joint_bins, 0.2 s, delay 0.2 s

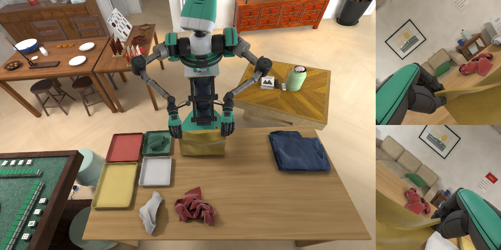R joints 102 46 -117 96 10 -36 98, 668 -154 212, 52 9 -85, 84 14 52, 0, tips 14 37 125, 20 50 125, 3 47 125, -12 47 121, -27 49 109. L joints 79 41 -86 95 12 -47 77, 668 103 215, 52 -7 -85, -84 12 -52, 0, tips 15 -36 125, 23 -50 126, 3 -51 125, -12 -47 122, -28 -49 109. Torso joints 287. Base. Camera 1280 -20 1108, -61 -8 -79, -1 100 -9

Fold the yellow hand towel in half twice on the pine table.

123 111 124 96 140 145 124 0 128 128 128 128 128 128 128 128 128 128 128 128 128 128 128 131 113 124 97 142 142 116 0 128 128 128 128 128 128 128 128 128 128 128 128 128 128 128 131 128 128 128
